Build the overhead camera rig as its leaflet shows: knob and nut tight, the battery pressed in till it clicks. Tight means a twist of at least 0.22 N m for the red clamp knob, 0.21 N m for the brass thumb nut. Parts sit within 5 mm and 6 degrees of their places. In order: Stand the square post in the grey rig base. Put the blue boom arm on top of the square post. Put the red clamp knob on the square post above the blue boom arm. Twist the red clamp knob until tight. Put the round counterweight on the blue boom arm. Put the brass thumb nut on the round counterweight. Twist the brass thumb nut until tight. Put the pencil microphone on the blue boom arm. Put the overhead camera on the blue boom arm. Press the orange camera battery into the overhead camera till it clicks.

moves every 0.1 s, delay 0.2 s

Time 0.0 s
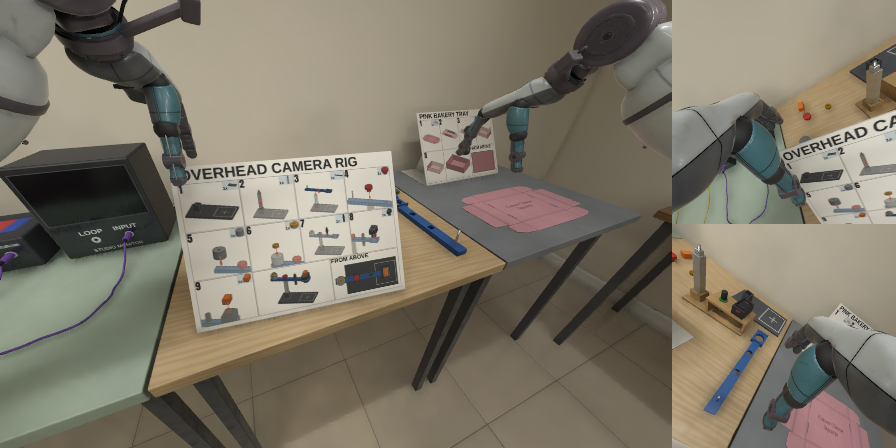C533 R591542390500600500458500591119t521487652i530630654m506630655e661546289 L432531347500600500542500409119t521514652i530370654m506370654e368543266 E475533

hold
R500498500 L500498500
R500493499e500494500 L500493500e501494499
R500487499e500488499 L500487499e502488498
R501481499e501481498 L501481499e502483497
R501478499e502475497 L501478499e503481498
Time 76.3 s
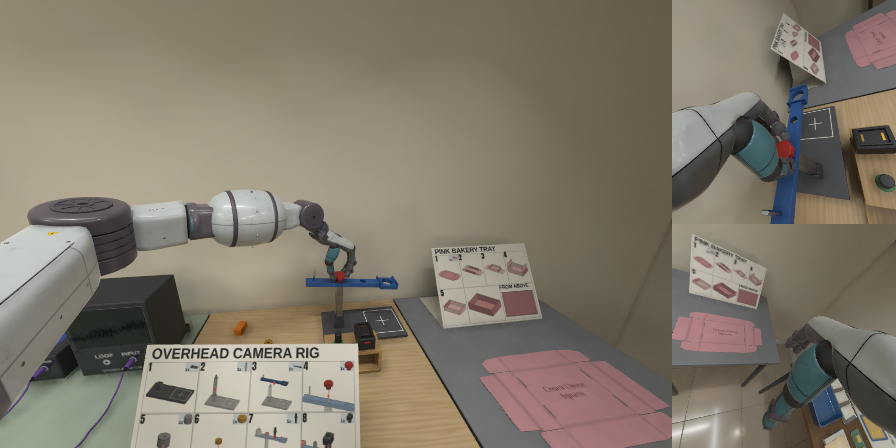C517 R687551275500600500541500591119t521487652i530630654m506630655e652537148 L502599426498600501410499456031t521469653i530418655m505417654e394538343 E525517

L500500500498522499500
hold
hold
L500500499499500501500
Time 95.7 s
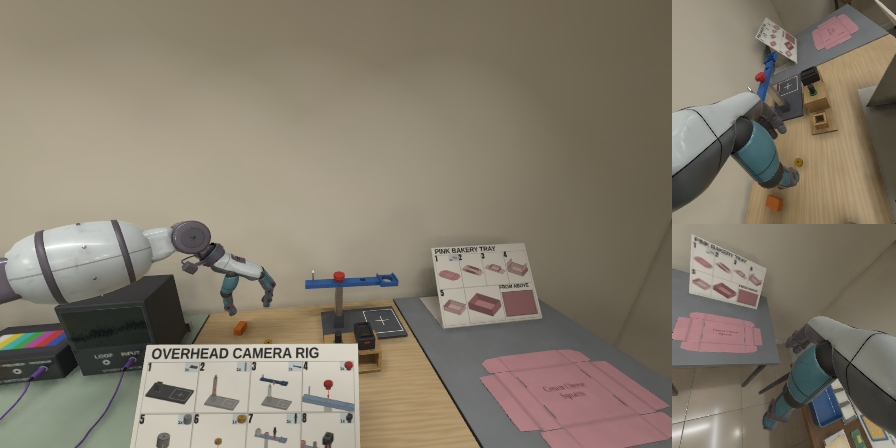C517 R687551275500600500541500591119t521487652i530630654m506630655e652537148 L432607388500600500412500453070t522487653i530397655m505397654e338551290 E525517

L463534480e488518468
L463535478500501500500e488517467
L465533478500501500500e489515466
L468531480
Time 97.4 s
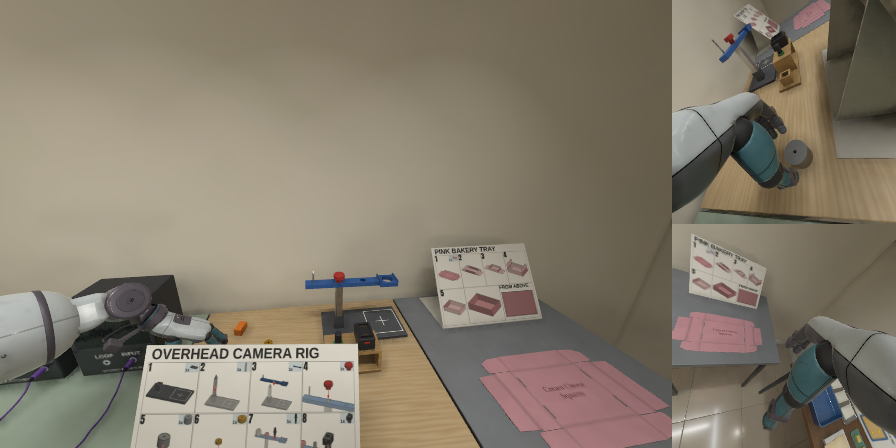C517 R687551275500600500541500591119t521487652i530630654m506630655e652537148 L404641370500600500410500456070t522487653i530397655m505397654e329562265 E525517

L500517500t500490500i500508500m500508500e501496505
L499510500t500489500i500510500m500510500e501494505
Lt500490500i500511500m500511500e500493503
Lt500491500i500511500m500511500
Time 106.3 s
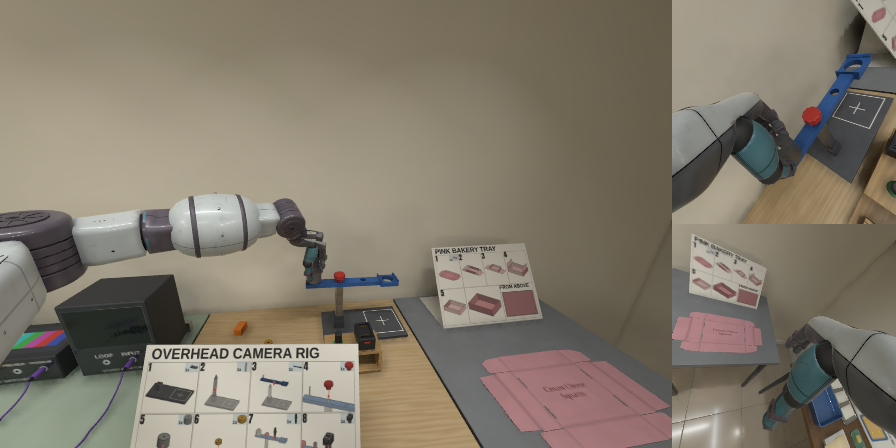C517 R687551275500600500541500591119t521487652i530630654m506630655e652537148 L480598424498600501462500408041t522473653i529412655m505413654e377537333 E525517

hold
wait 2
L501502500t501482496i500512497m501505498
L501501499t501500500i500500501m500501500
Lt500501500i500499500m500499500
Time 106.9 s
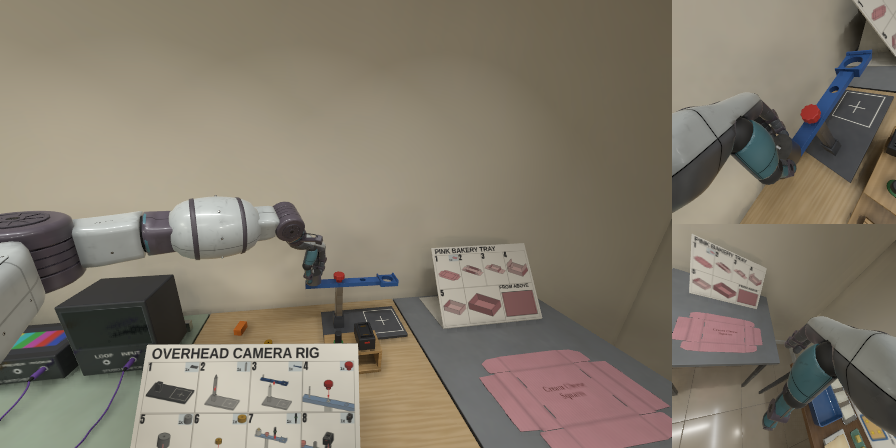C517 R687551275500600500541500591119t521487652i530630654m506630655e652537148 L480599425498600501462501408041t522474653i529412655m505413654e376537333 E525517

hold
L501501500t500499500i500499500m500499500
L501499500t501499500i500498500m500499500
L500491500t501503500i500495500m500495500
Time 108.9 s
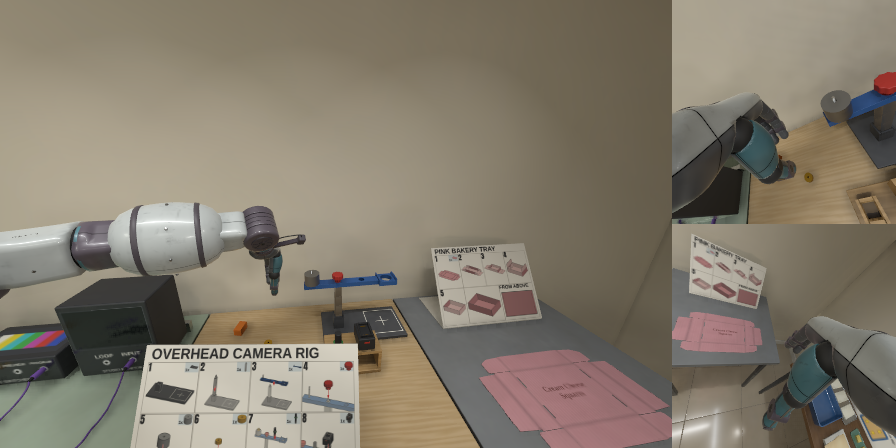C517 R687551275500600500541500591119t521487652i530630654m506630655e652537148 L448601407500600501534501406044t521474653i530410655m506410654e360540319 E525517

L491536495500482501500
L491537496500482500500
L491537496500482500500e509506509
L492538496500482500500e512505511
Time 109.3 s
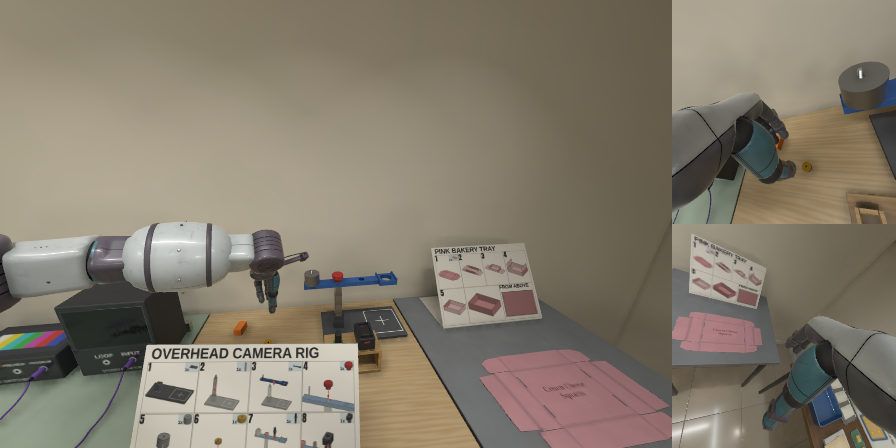C517 R687551275500600500541500591119t521487652i530630654m506630655e652537148 L444616405500600500558500419044t521474653i530410655m506410654e362543323 E525517

L493538496500483501500e513507512
L495537496500485501500e512510511
L495532498500487500500e512509510
L496524499500491500500
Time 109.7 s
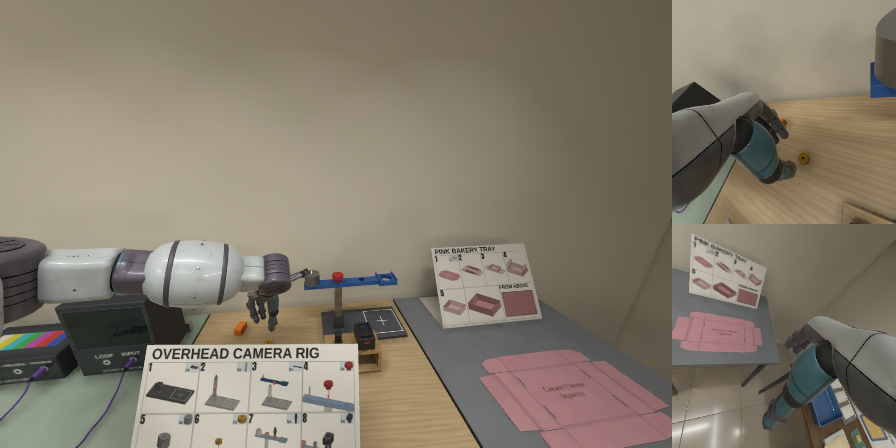C517 R687551275500600500541500591119t521487652i530630654m506630655e652537148 L441633403500600500577500436044t521474653i530410655m506410654e368547327 E525517

L496517498500494500500
L498508498
L499504499500499500500
hold
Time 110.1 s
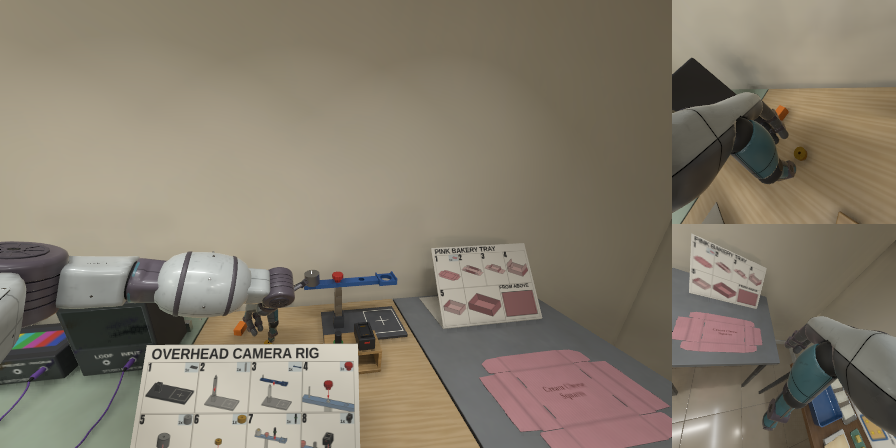C517 R687551275500600500541500591119t521487652i530630654m506630655e652537148 L440640402500600500583500444044t521474653i530410655m506410654e370549329 E525517

L500500500
hold
hold
L501505505
L502511509
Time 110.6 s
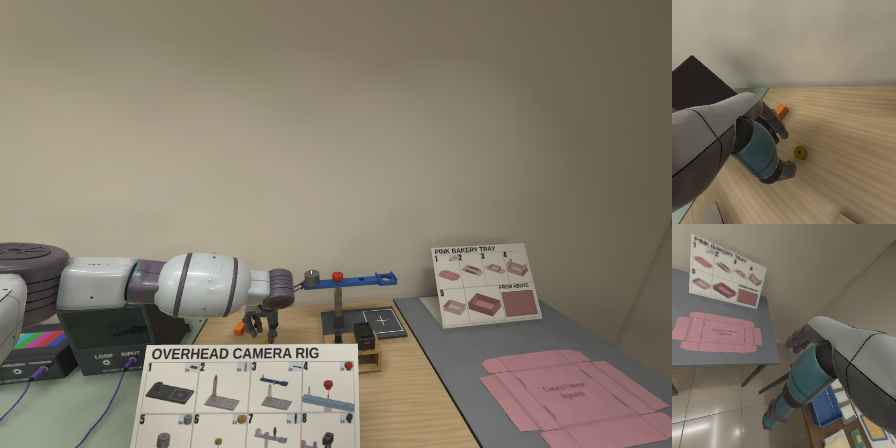C517 R687551275500600500541500591119t521487652i530630654m506630655e652537148 L439641402500600500583500444044t521474653i530410655m506410654e370549329 E525517

L503517509
L503520507t500498500i500503500m500501500
L502520504t500494500i500506500m500505500
L501515501t500491500i500509500m500508500e507503505
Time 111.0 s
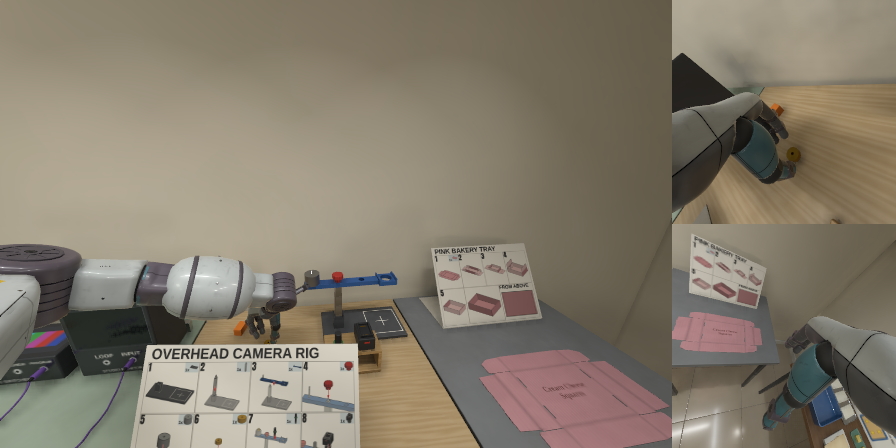C517 R687551275500600500541500591119t521487652i530630654m506630655e652537148 L440647406500600500583500444044t521474653i530410655m506410654e373552332 E525517

L499508500t500489500i500510500m500510500
Lt500489500i500511500m500511500
Lt500498500i500506500m500505500
Lt500504500i500501499m500505500
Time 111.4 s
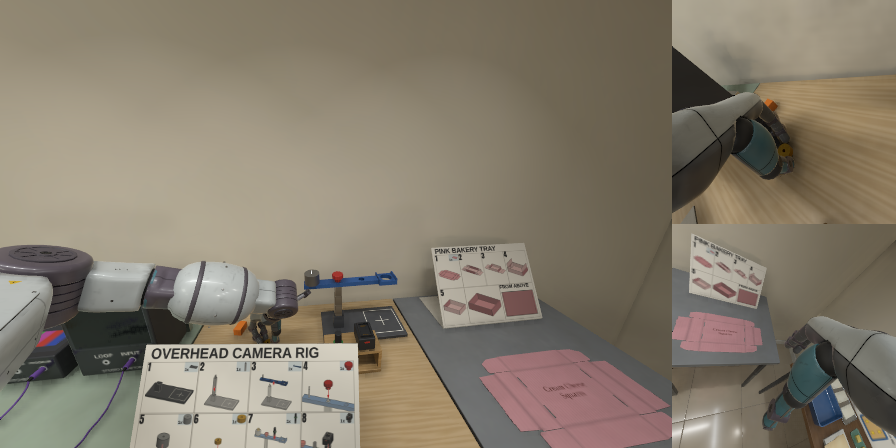C517 R687551275500600500541500591119t521487652i530630654m506630655e652537148 L441651406500600500583500444022t521463653i530421655m506421654e375552333 E525517

L500501500t501493498i500506498m500501499
Lt502484496i500509497m500502499
Lt502480495i500510497m500502498
Lt502483495i500510497m500504498
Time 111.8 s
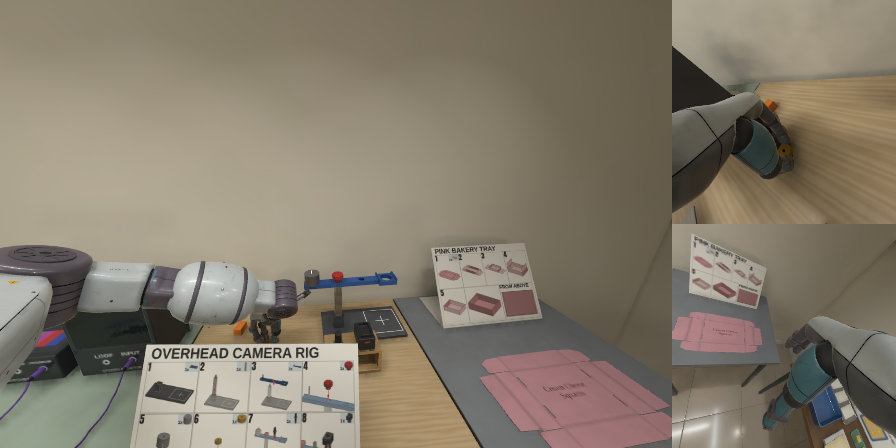C517 R687551275500600500541500591119t521487652i530630654m506630655e652537148 L441651406500600500583500444020t521464653i530424654m506424654e375552333 E525517

Lt502484495i499511497m500505498
Lt502484495
L500498500i499512496
L500488501500499500500t502483495i500513496m501506498
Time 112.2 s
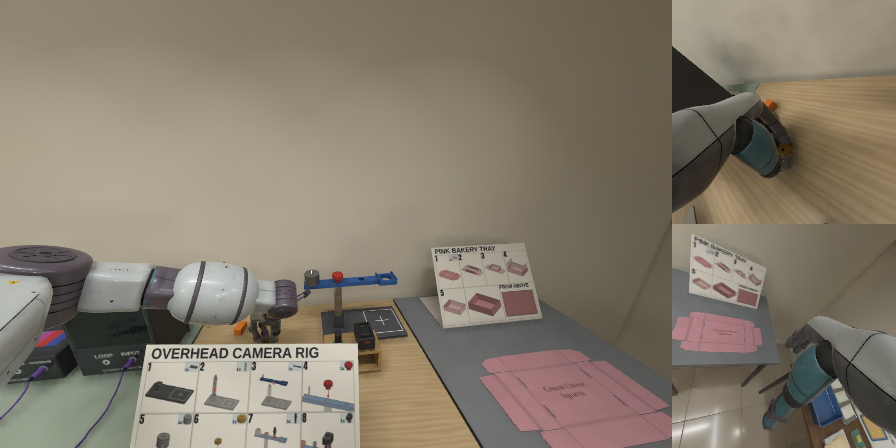C517 R687551275500600500541500591119t521487652i530630654m506630655e652537148 L441651406500600500583500444018t521461653i530424655m505423654e375552333 E525517

L500476502500497500500
L500463501500493500500t503483495
L499454500499489500500t503482495e502485501
L502447501499486500500e505481503
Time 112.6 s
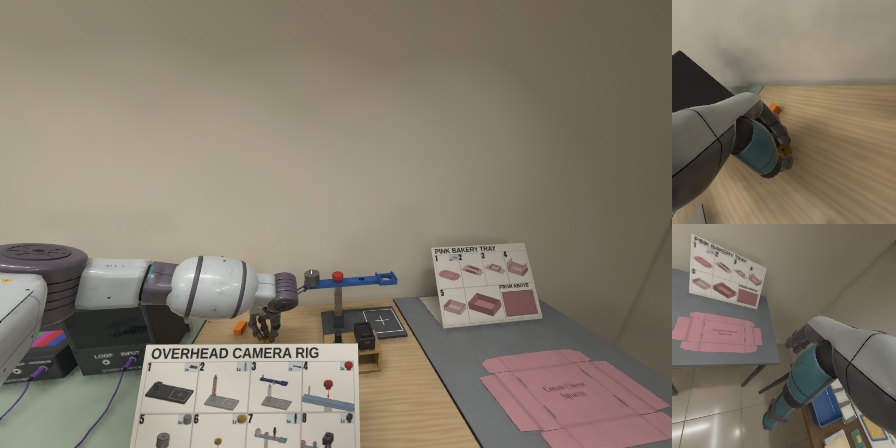C517 R687551275500600500541500591119t521487652i530630654m506630655e652537148 L440642407500600500586500449017t520461653i530424655m506423654e374550332 E525517

L506444503500485500500e511482507
L510445504499483501500e516482510
L514446506499482501500
L520448508499482501500e529477516
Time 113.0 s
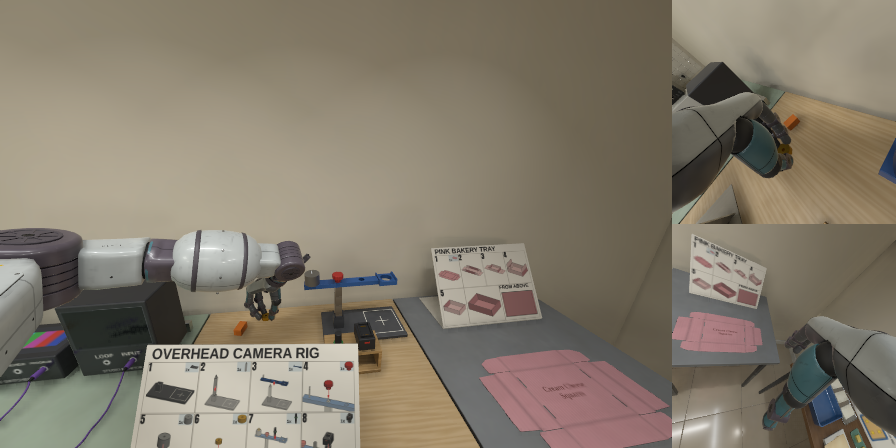C517 R687551275500600500541500591119t521487652i530630654m506630655e652537148 L442619408501600500595500469017t521461653i531424655m506423654e377542334 E525517

L525451510499482501500e538464518
Re500500500 L530451514499482501500e547453517
L534454517500482500500e554451516
L536459518499482501500e559453512
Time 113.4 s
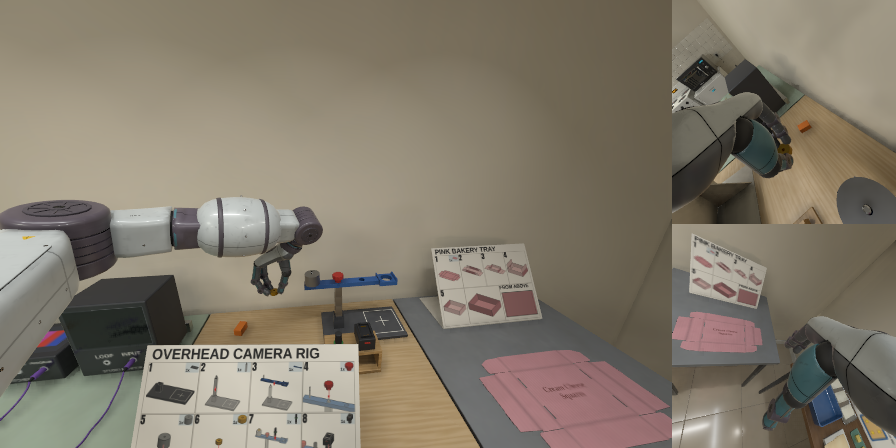C517 R687551275500600500541500591119t521487652i530630654m506630655e652537148 L452598412501600500600499495017t521461653i531424655m506423654e392529341 E525517

L537459519500482501500e561462511
L537465518500484500500e558476510
L536472516500487500500e555482507
L530483514500490501500t504482495e549488505
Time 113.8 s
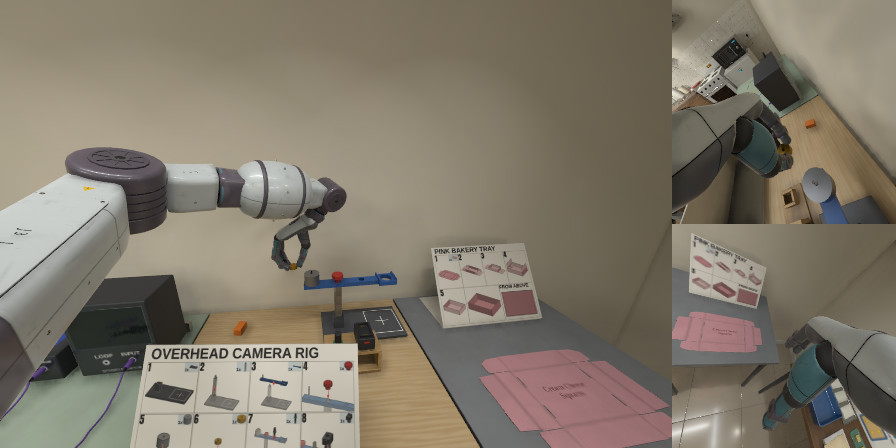C517 R687551275500600500541500591119t521487652i530630654m506630655e651536148 L468581420501600499598500522017t521461653i531424655m506423654e416513346 E525517

L523495511501492501500e538495504
L513513506501493500500e522507506
L505523503501494500500e510511505
L499524502500496500500
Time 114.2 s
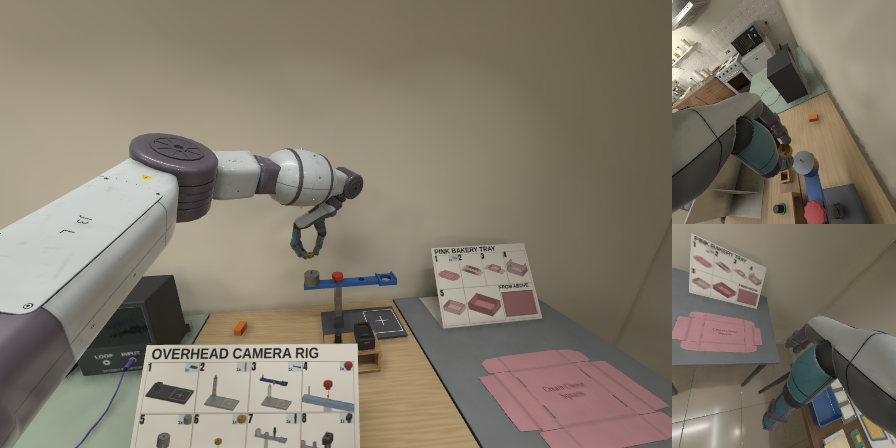C517 R687551275500600500541500591119t521487652i530630654m506630655e651537148 L478578424500600500594500535017t521461653i531424655m506423654e433511348 E525517

L499515501
L499509500
L500504500
hold
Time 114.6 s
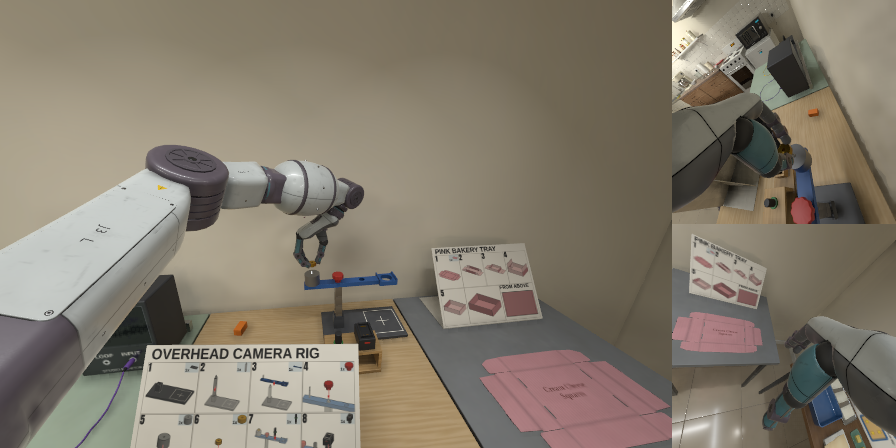C517 R687551275500600500541500591119t521487652i530630654m506630655e652537148 L478586425500600500592500538017t521461653i531424655m506423654e434515349 E525517

hold
hold
L499500500500499499500
hold
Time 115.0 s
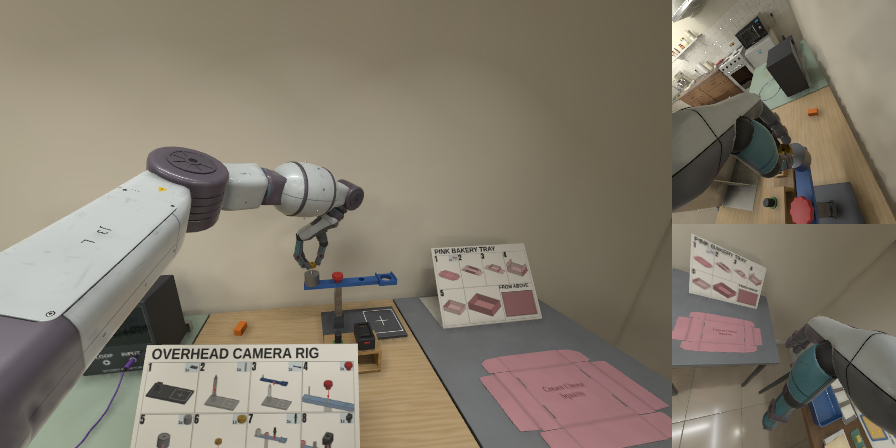C517 R687551275500600500541500591119t521487652i530630654m506630655e652537148 L478587425500600500593500538017t521461653i531424655m506423654e434515349 E525517

L499502501
L498506502500501499500
L497507502
L498504502500501499500
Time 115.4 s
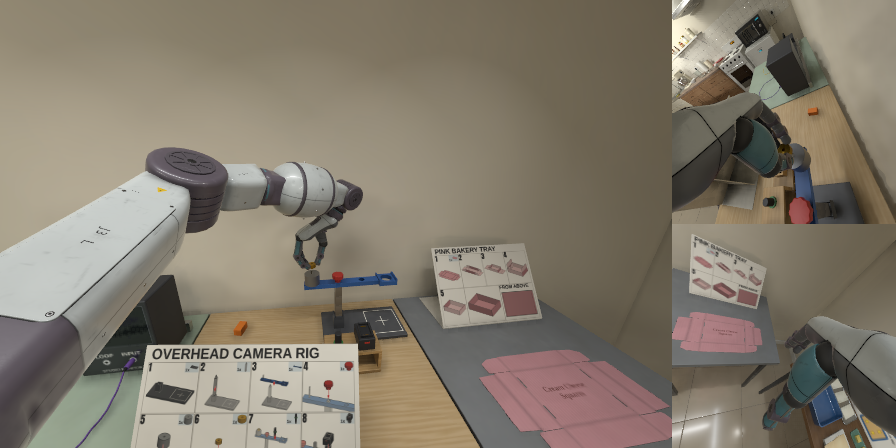C517 R687551275500600500541500591119t521487652i530630654m506630655e652537148 L478588425501600500592499538017t521461653i531424655m506423654e433516349 E525517

hold
hold
L500499499
L500501499
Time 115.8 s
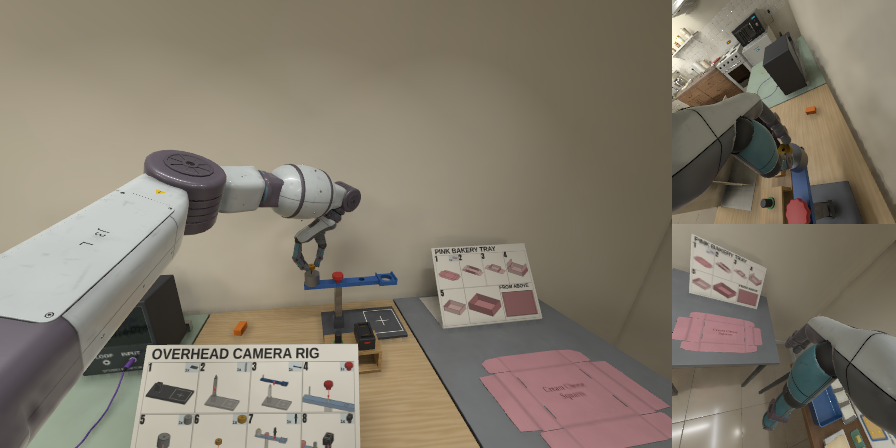C517 R687551275500600500541500591119t521487652i530630654m506630655e652537148 L477589426502600500593498537017t521461653i531424655m506423654e433516349 E525517

L500505499501501501500
L500507499
L499508500
L499506500
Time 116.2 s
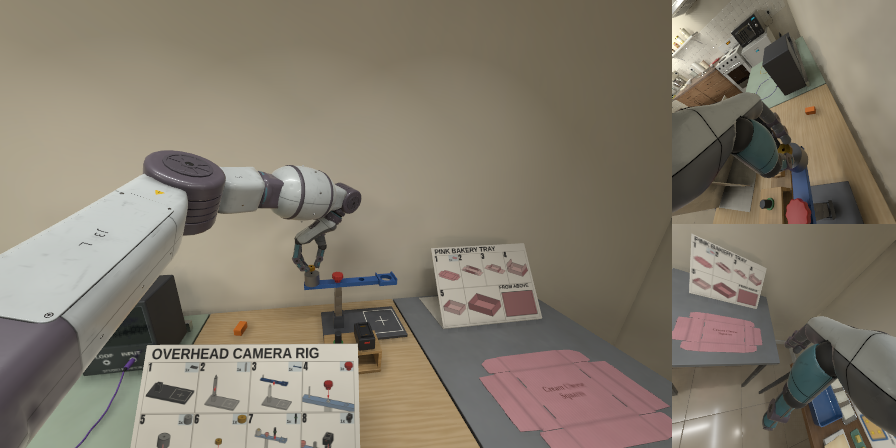C517 R687551275500600500541500591119t521487652i530630654m506630655e652537148 L477591425501600501593499537017t521461653i531424655m506423654e432517350 E525517

hold
hold
hold
L501501500500522500500t504483495e486489494
L501501500500544500500t504484496i499511497
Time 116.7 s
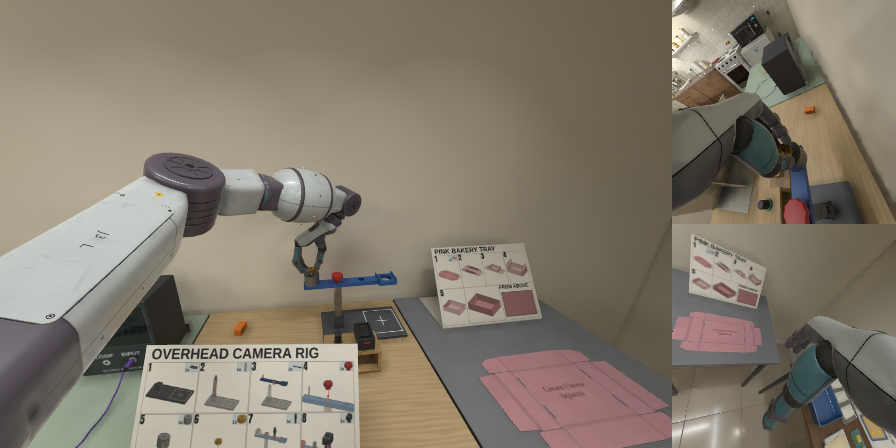C517 R687551275500600500541500591119t521487652i530630654m506630655e652537148 L477592425501600501593499537017t521462653i531425655m506424654e432517350 E525517

L501501499501553500500t503485496m500505498e460481487
L501502499501553499500t502485496i499510496m500504498
L501502499501553499500e445503487
L501503499501554500500t501486496e436522487
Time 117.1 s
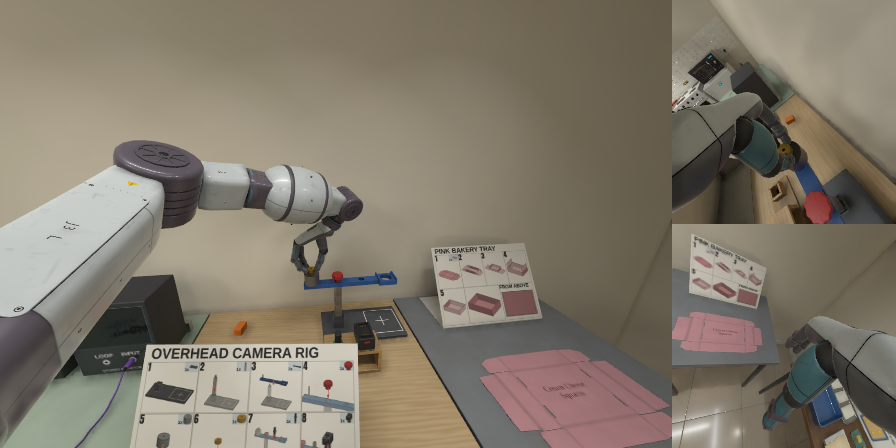C517 R687551275500600500541500591119t521487652i530630654m506630655e652537148 L478592425501600500597499477017t523462653i530424655m506424654e417510345 E525517

L501502499501554499500
L500502498501553499500
L500502498501552499500e447515478
L500501498501551499500i499510497
